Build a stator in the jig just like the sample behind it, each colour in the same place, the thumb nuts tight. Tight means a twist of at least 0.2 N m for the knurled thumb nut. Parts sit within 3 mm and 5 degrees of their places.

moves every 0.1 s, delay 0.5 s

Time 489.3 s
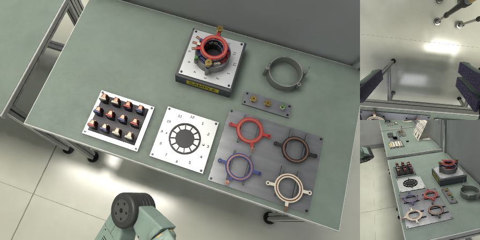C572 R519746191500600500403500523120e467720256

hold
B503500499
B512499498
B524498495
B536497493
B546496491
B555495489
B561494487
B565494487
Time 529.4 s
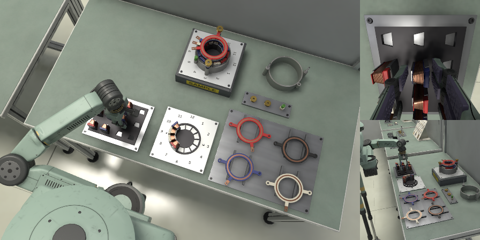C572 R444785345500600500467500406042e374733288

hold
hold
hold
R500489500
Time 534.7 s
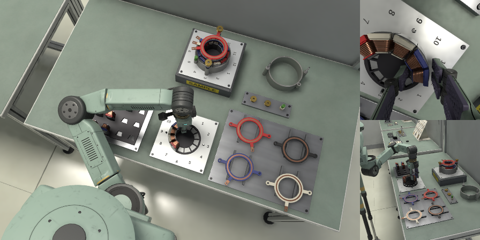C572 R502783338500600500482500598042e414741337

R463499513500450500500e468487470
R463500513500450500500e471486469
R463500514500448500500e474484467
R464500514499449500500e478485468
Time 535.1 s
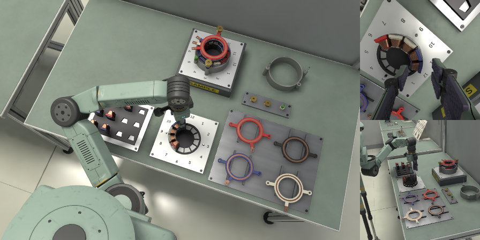C572 R498767340500600500461500592042e412731333

R464500513500450500500e481487469
R464500513500450500500e482499477
R465500513500450500500e484501479
R464500514500449500500e485505483
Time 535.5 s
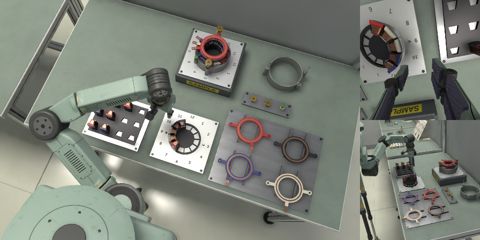C572 R483766345500600500410500543042e399725321

R464499513500449501500e486502482
R465503513500451501500e488501482
R469510512500457501500e488509487
R478515508500469500500e490513493
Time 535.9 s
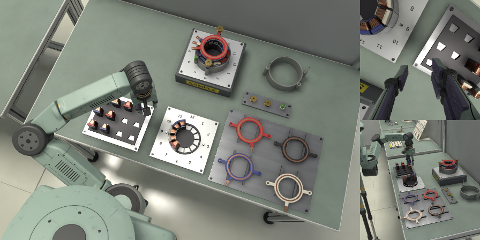C572 R468766351501600500404500471042e391721309

R489517504500483500500e493510497
R496513501
R499507500
R500502500
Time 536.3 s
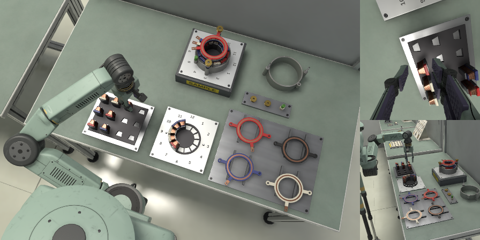C572 R453767357500600500447500415042e385722301

hold
hold
hold
R500507500
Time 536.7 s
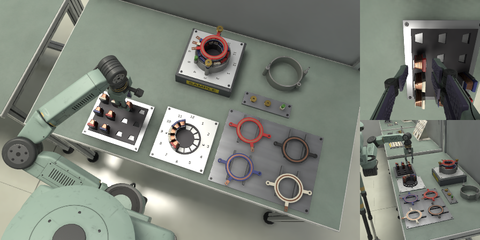C572 R448773358500600500467500406042e381727299

R500515500
R500523500
R500526500
R500522500
R500514500
R500507500
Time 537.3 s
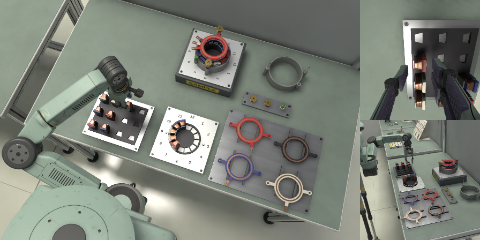C572 R448774358500600500466500406042e381727300

hold
hold
R500500500500499500478
hold
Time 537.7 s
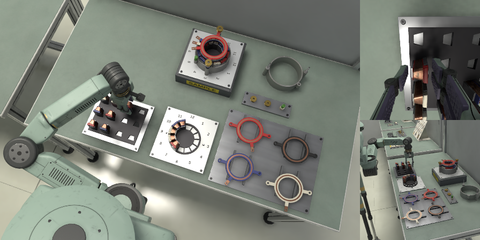C572 R448783358500600500466500406042e380732300

hold
hold
hold
hold
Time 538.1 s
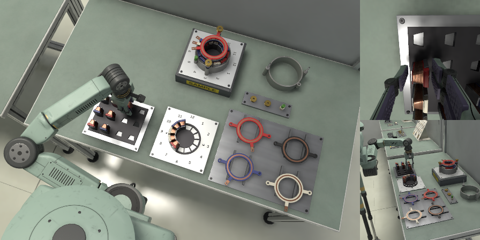C572 R448785358500600500466500406042e380732300

hold
hold
hold
hold
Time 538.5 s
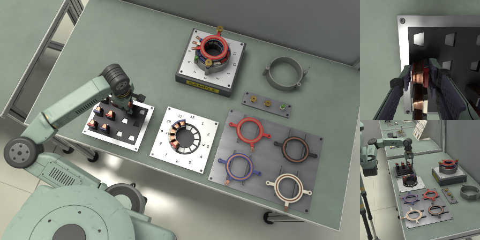C572 R448785358500600500467500406030e380732300

R500490500
R500477500
R500458500
R503447499500496500500
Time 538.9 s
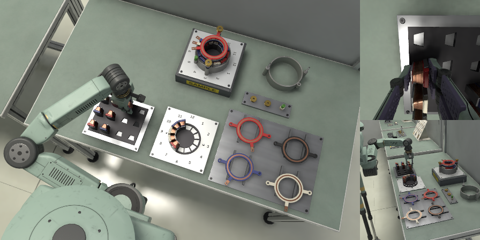C572 R448785358500600500467500406029e380732300

R513453496500482500500e512479504
R523467493500467500500e513489513
R530484491500457500500e514492515
R532496490500453500500e514494516
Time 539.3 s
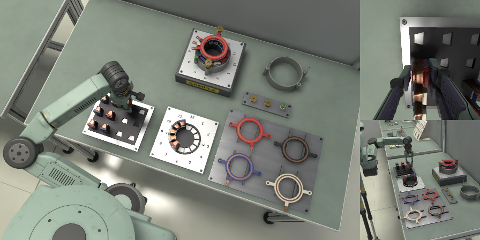C572 R448779358500600500467500406029e380731300

R534501489500450500500e514492514
R533502489500451500500e515493515
R533502489500451499500e515496517
R533501490500451499500e516499519
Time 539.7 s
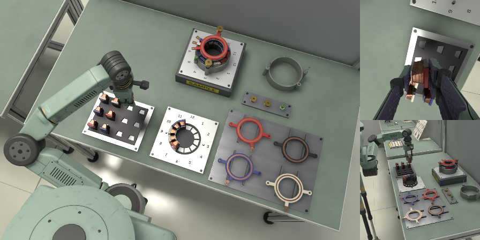C572 R455762356500600500499500400029e385723302

R533501490500450499500e518502522
R533501490500451500500e519501521
R532501489500451500500e520501521
R533501489500450500500e522501521
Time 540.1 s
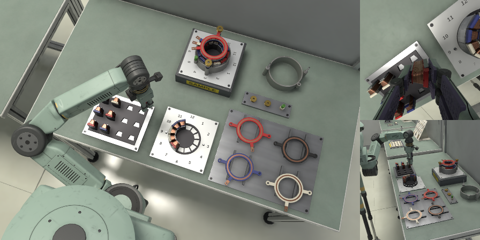C572 R469762352499600500563501423029e391719308

R532502489500451499500e522502520
R533502490500451499500e524504521
R533501490500451500500e526503520
R533501489500451500500e527496515
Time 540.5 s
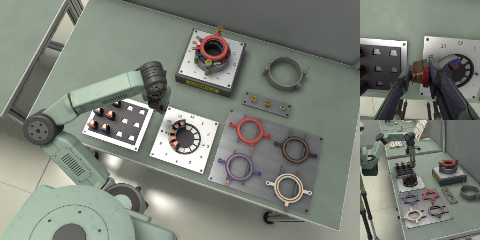C572 R483763348500600500599500483029e398719316

R530503490500454500500e525496513
R527504491500459499500e522496510
R519508494500472499500
R510510497500485499500
